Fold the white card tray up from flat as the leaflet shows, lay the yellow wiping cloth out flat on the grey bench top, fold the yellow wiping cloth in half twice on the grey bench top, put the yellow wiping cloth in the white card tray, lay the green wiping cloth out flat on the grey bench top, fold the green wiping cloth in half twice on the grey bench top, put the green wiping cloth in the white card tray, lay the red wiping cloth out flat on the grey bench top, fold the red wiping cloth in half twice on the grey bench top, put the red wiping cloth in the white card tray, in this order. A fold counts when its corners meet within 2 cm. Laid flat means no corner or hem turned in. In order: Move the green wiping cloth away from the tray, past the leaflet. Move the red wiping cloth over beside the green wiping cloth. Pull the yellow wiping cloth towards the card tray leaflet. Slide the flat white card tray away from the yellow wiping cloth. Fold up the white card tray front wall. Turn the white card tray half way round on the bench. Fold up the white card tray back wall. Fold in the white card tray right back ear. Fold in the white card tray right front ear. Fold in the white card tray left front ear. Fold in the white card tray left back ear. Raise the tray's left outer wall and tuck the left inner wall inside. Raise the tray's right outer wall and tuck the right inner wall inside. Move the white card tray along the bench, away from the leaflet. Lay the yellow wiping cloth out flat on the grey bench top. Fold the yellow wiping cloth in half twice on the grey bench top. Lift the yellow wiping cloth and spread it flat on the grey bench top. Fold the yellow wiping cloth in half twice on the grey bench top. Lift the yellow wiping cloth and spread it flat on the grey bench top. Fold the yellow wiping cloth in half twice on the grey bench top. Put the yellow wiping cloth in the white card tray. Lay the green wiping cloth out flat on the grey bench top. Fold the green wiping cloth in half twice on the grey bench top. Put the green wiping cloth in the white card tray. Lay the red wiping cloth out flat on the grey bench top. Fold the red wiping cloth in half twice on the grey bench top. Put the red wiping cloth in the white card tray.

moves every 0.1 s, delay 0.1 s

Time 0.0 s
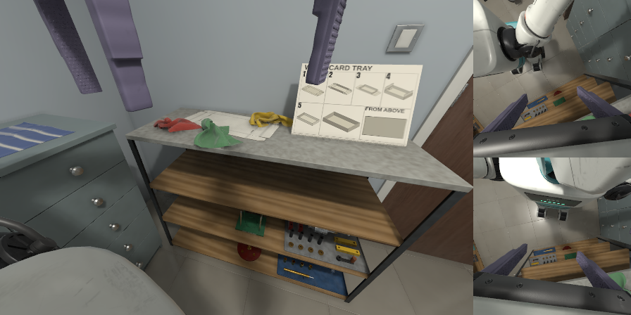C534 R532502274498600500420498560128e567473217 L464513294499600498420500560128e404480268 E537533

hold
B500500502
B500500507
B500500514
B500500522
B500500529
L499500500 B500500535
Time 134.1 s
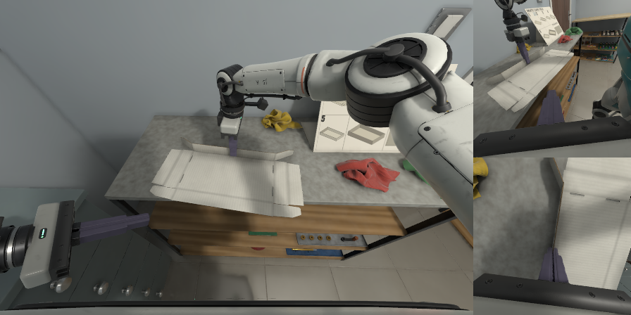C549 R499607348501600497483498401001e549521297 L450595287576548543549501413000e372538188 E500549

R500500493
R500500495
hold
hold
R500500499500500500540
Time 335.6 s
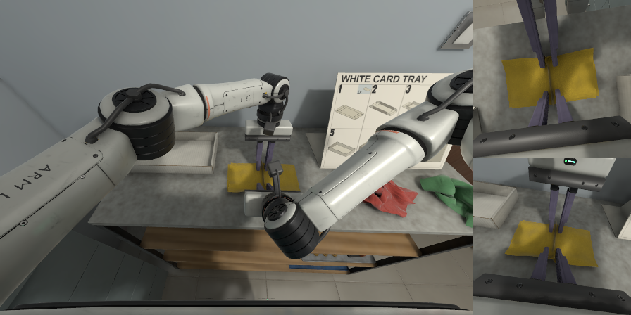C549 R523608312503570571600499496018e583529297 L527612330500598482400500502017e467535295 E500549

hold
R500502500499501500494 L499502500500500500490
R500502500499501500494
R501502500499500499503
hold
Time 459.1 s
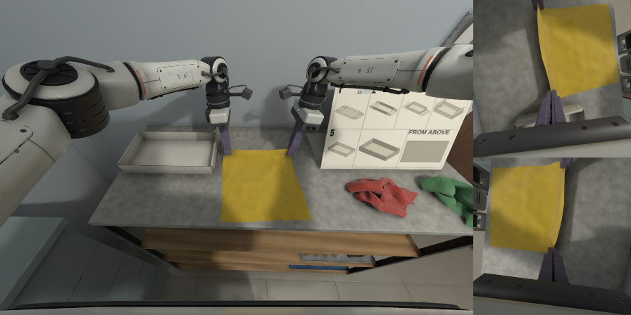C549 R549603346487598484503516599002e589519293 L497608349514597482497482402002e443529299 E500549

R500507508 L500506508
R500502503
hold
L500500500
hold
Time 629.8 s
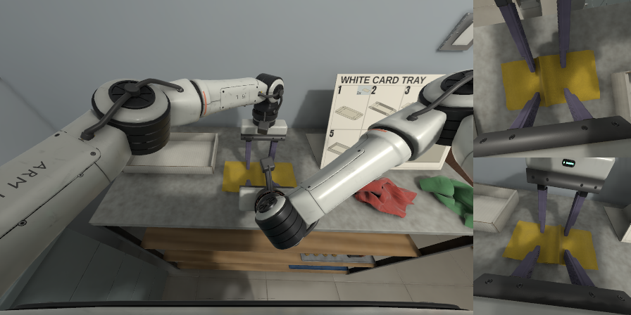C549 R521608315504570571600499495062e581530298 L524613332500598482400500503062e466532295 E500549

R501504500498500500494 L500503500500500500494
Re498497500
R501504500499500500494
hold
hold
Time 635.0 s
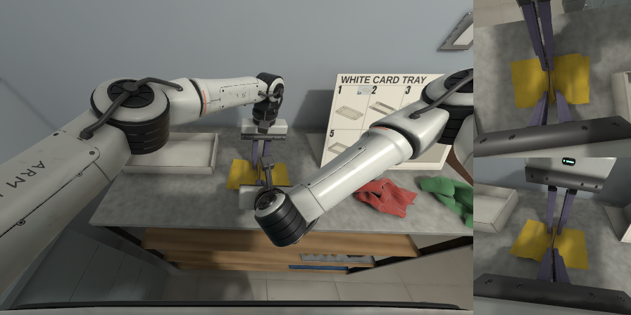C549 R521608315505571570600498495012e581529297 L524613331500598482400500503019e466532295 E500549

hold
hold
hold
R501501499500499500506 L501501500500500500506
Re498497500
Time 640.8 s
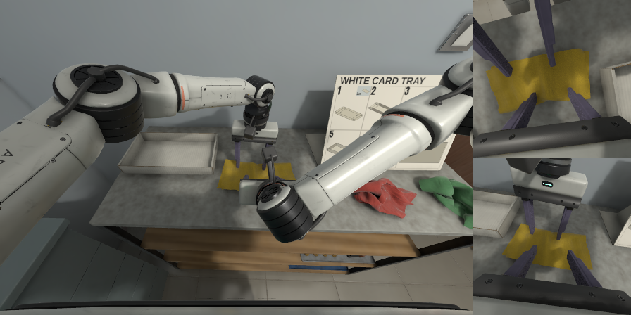C549 R521602315505571570600498495078e582524296 L517614333499599489401500511080e456529297 E500549

L500502500500500500506
hold
L500502500500500500505
hold
L499502499499500500506
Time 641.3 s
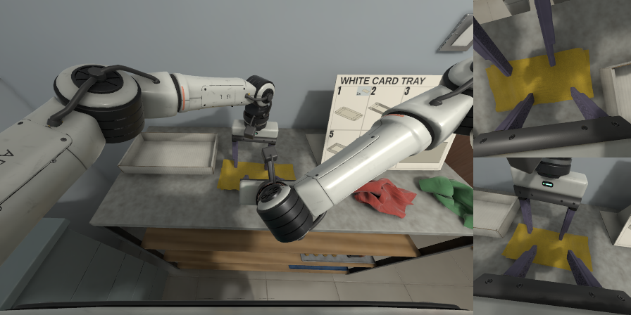C549 R521602315505571570600498495078e582524296 L517614333499599489401500511095e457529297 E500549

hold
hold
hold
R502499500500500500496 L500496500
R504497500500500500492 L501490500
R505497500 L501487500
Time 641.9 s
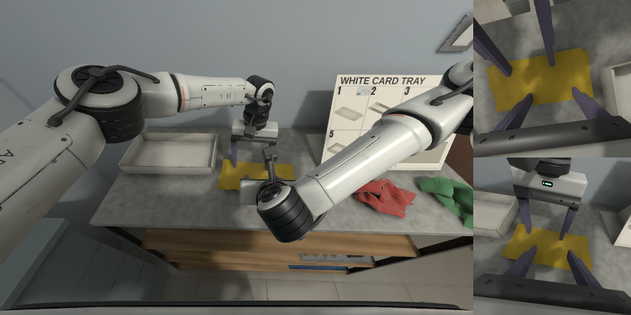C549 R522602315505571570600498495078e582524296 L517614333499599489401500511102e457529297 E500549

R507498500499500500483 L500489499500500500483
R509500498494500500500 L497493497500499500500
R511502494489501501491 L495495494500499500468
R512503491487502501500 L490495490500499500500
R514503488486502501492 L485496487500499500476
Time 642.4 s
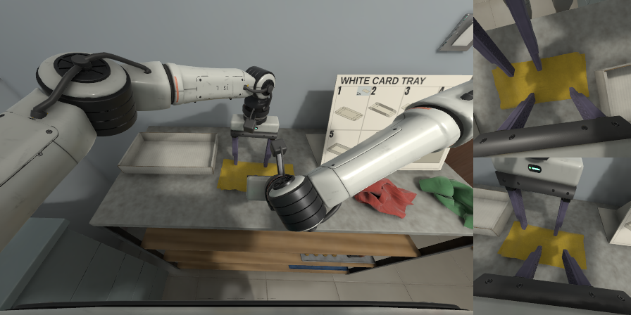C549 R526601314505577564600498495052e590522293 L516609331499599489401500510079e454525297 E500549

R515504488486502501500 L483496485500499500500
R515504488486501501491 L483497484499499500485
R515504489486501501500 L485498484499499500500
R513503491486502501491 L485499485500499500490e482490498
R512503494486502501500e514497489 L486501486500498500500
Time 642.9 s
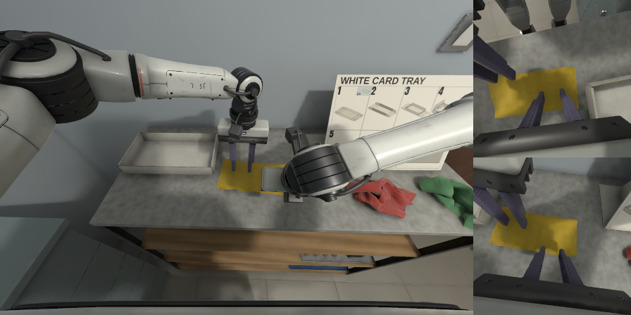C549 R534602309505591542600498492035e603520287 L508607324500599489400500508040e441520298 E500549

R511504495487501501491 L488502488500498500491
R510505496487501501500 L489503489500498500500
R510506497487501501492 L490504489501498500490
R510507497488501501500 L490505489
R509507498488501501492 L491506489501499500490
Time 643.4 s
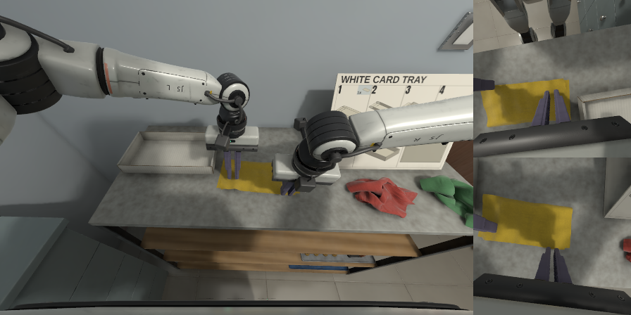C549 R540604307504598518600498490008e609520282 L502607317500600491400501505010e432516296 E500549

R508507499487501501500 L491507489501498500500
R507507499488501501500 L491507491
R505504499493501501500 L494504494500499500500
R502501500
L500500500
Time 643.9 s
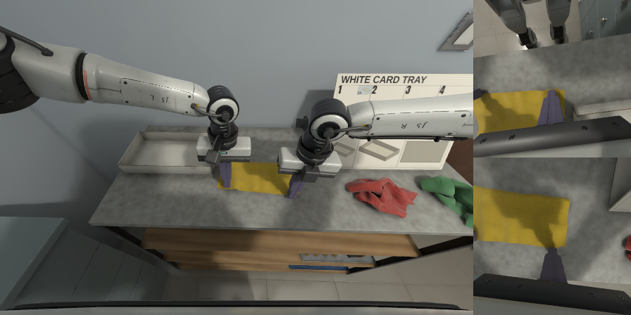C549 R544607306502600498599498489000e611523281 L497610312500600492400501502000e427515295 E500549

hold
hold
hold
R500504500 L501502500
R501508500500500499500 L501504501
R501508499 L500505501
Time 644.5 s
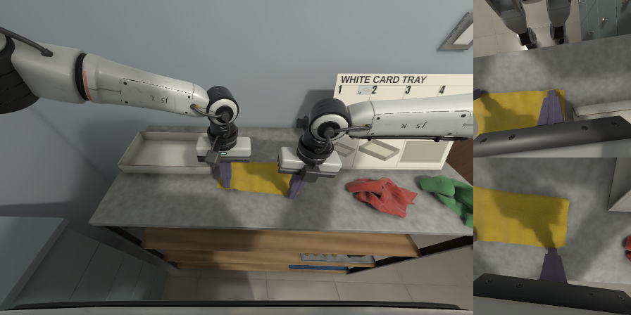C549 R544608306502600498599498489000e611523282 L497611312500600492400501502000e427515295 E500549

R500505499 L499505500
R500504499 L499504499
L500504500
hold
L500502501
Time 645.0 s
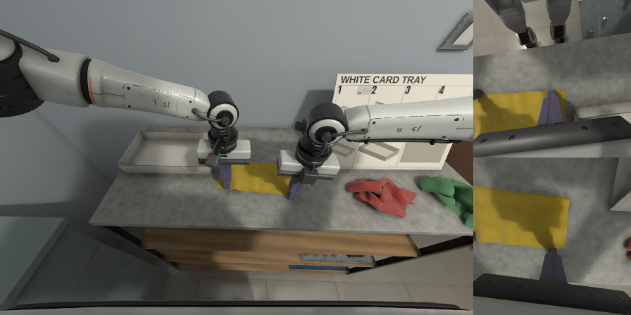C549 R544609306503600498599497489000e611524282 L497613312500600492400501502000e428517296 E500549

hold
L499501501500501500500
L498501501500502500500
L498501501
L497501502500501501500
L496501503500502501500
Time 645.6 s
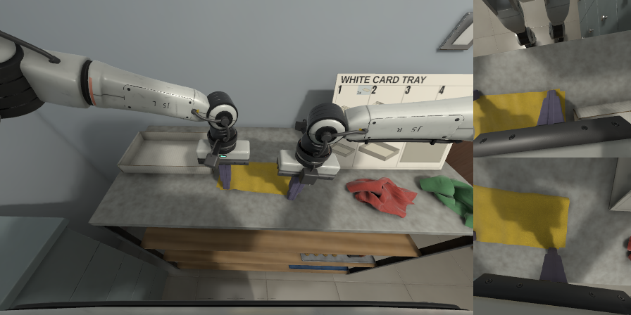C549 R544609306503600498599497489000e611524282 L497613312500600492400501504000e427517296 E500549

L495501503
L494501503500501500500
L494501502500501500500
L494501502500501500500e497497499
L496501502500501500500
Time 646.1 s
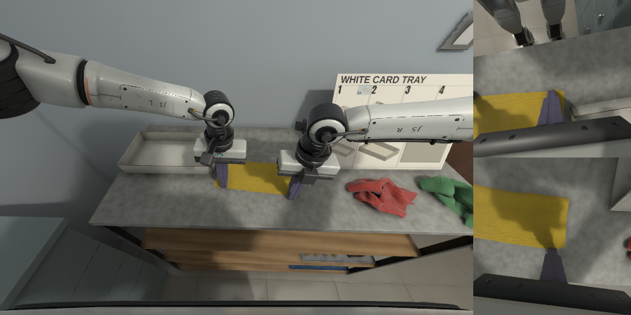C549 R544609306503600498599497489000e611524282 L494613314500600493400500507000e426517296 E500549

hold
hold
R500500499 L500499501
R500497499 L500496501
R500496500 L500495501
R501496499 L501496500
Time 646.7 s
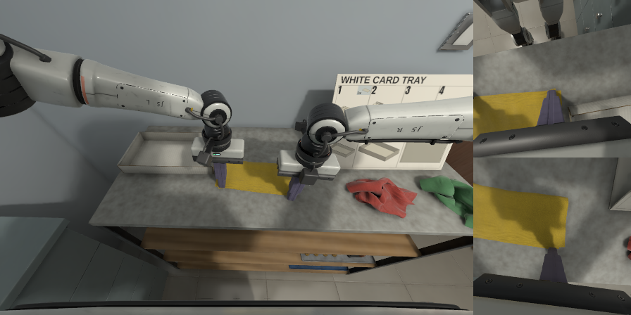C549 R544609306503600498599497489000e611524282 L493613314500600493400500508000e425516295 E500549

L502498499
R501500499 L504500499
R501501498 L506500499
R501502498 L506500499
R500503499 L503502499
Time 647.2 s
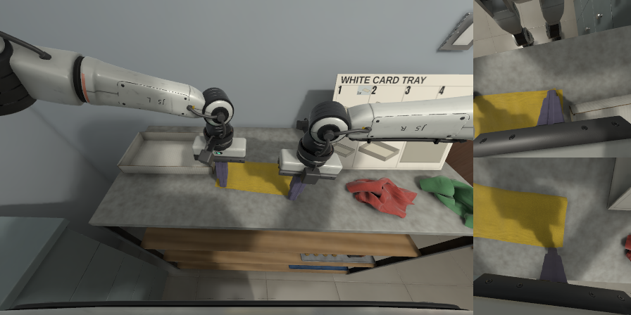C549 R544608305503600498599497489000e611524281 L495612314500600493400500508000e426516295 E500549

R500505500 L501504499
R500505501 L500505499
R500504501 L500505499
hold
L499501501500501500500
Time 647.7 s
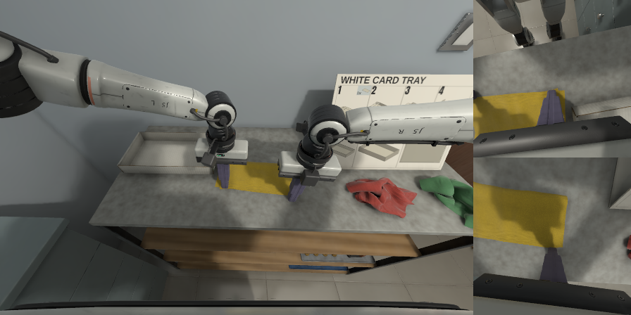C549 R545610305503600498599497489000e611525282 L495614313500600493400500508000e427517296 E500549

L499501501499502500500
L498501502
L497501502500501500500
L496501503500502500500
L495502503
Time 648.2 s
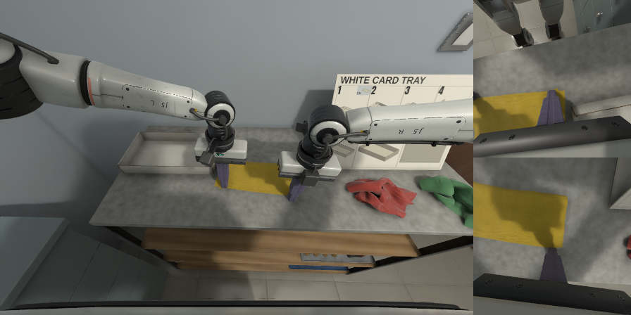C549 R544610306503600498599497489000e611525282 L495614314500600492400501510000e426517296 E500549

L495502503500501500500
L495501503
L494501503500501501500
hold
hold
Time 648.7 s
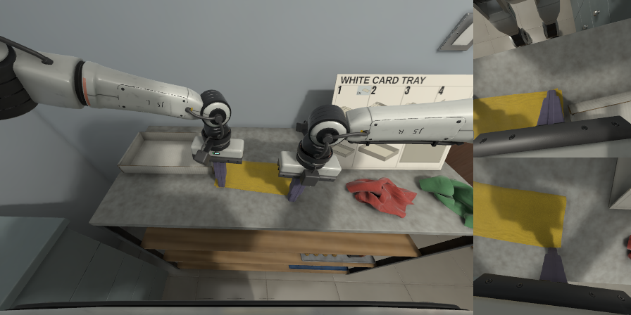C549 R544610306503600498599497489000e611525282 L492614315499600492401500512000e425518295 E500549

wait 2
L498501502500501500500
L497501502
L497501502
L497501502
L498501502500501500500
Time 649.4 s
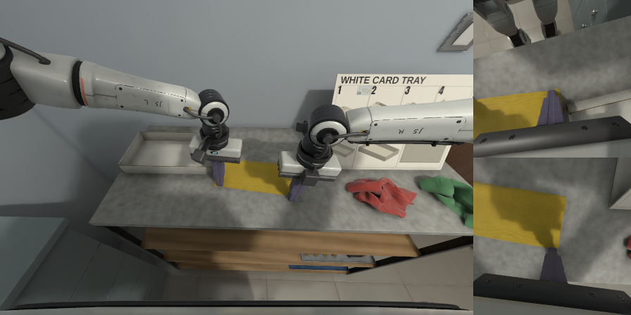C549 R544610306503600498599497489000e611525282 L491614315499600493401500513000e424518295 E500549

hold
R501501500 L499499501
R501498501500500500514 L499496501500500500514
R500494502503500500508 L500493501499500500508
R498490502506501500513 L502491501498500500513
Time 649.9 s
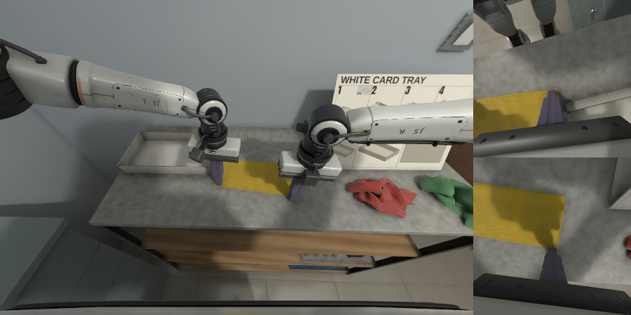C549 R545609305503600498599497489000e611524281 L490613316499600493401500514000e423517295 E500549

R497489501507501499500 L503489503
R496488502508501499506e498488499 L505487505499500501520
R495487503508501499500 L506485506498500501500
R495487503507500499500 L506485507
R497491502504500499500 L503490505
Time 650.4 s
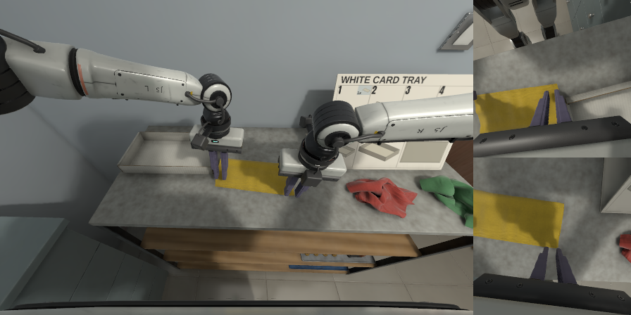C549 R543603306504599511599498487020e611520280 L492606318498599489401500514014e426516295 E500549

hold
hold
hold
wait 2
R493500505506500499500 L503499506499500500500
R487500509512500499505 L507497513498500500505
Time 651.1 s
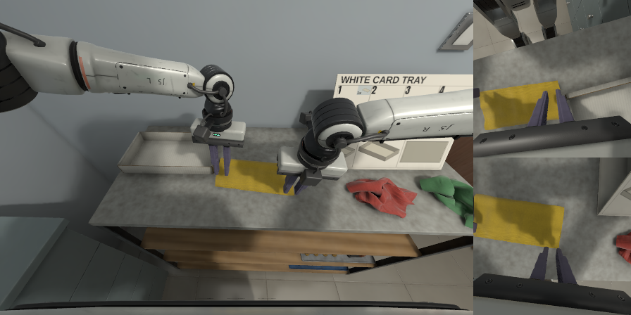C549 R542601307505599515599497487020e611518281 L493604319498599489401500514020e426515295 E500549

R484500511514500498500 L509497516
R485500511514500498500 L509498515499499500500
R485499511514499498500 L510498514499499500500
R486498510513499499505 L511498513499499500510
R486498509513499499500 L512498511499499500500
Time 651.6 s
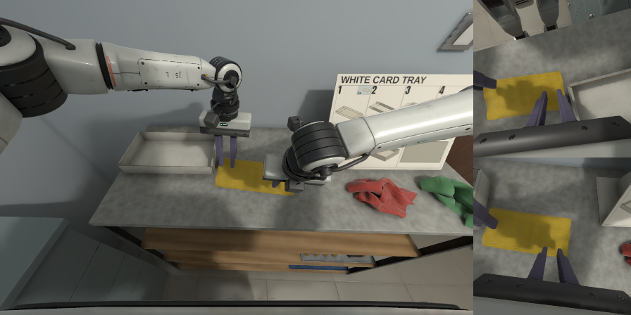C549 R534601312508592538599497486025e601517287 L497602326498599486401500513025e434518297 E500549

R486498508514500498500e475499513 L512499510499500500500
R487498507514500498500 L513499508499500500500e521503501
R487498506514500498505 L514500506499499500505
R488498505514500499500 L515500505499499500500
R487499504513499499500 L515501502
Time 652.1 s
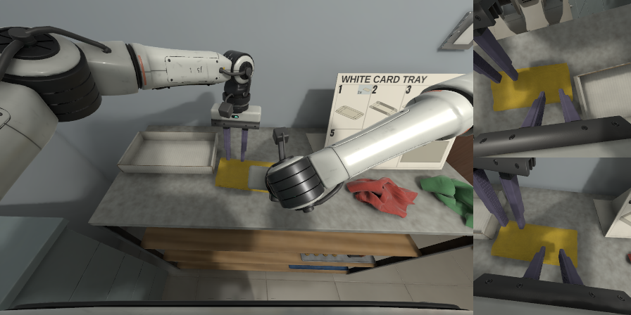C549 R528600315510581558599498486035e588518293 L504601331498599483401501513035e445520298 E500549

R486500502508499499500 L517503500499500500500
R486502501 L520505500
R486504501 L523509500
R487506500 L523512500
R490507499e487504503 L519513500
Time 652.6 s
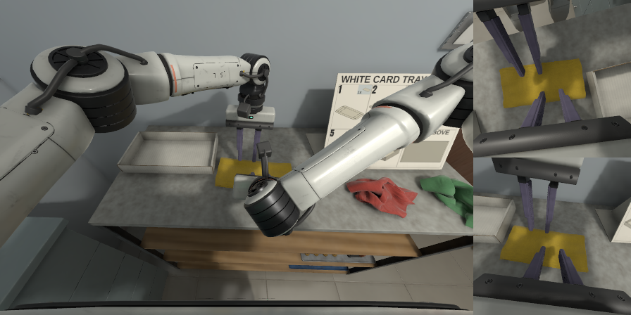C549 R519600316510571570599499487035e576522297 L514603332499598481401501512035e457524297 E500549

R493508500 L513512501
R496509501 L507511501
R499510500 L502511501
R500509500 L500510501
R500508500 L500509500
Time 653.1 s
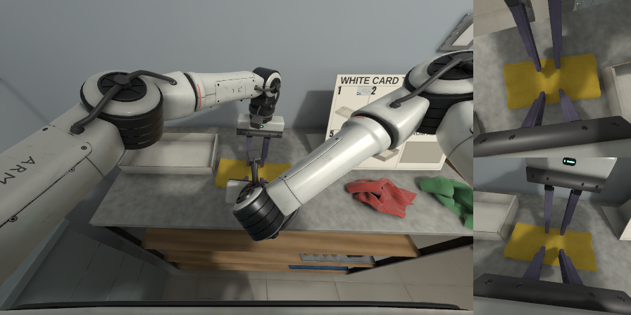C549 R516606316510571570599498487035e571525298 L521611332498598482401501512035e464530295 E500549

R501507500 L500507500
R501506500 L500505501
R500505500 L500504501
R500505500 L500504500
hold
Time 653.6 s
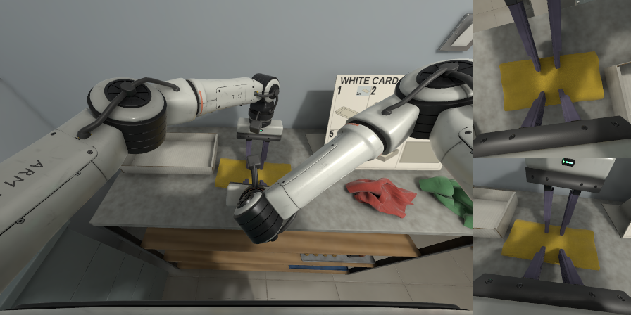C549 R516609316510571570599499487035e571528299 L521614332499598482401501512035e465532296 E500549

hold
R500505500499500500495 L500504500500500500495
hold
hold
hold
